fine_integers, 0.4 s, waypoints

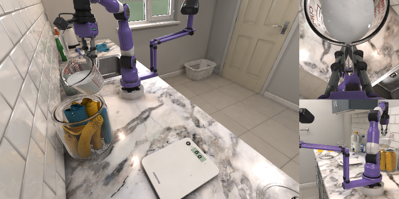R 188 -201 316, 10 -11 -99, -73 -68 0, 8. Camera 742 -251 498, -73 37 -58, 47 88 -3
18828,-20065,31611,28219,-12288,2077,755

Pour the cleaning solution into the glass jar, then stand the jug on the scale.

18636,-19877,31092,27409,-11924,4356,0
